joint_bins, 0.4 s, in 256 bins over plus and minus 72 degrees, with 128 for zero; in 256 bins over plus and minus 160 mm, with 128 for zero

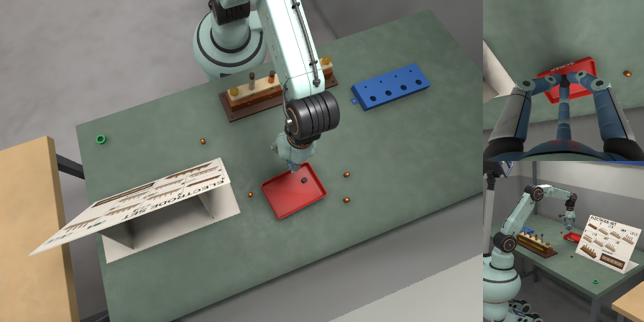R joints -7 22 76 -1 72 -48, 530 66 120, -1 1 -100, 57 82 0, 10, tips 0 -12 145, 14 7 146, -9 7 146. Torso joints 166. Base. Camera 717 -91 760, -30 4 -95, 19 98 -2

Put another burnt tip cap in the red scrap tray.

132 148 102 129 134 128 0 128 128 128 128 128 127 127 127 128 128 128 128 128
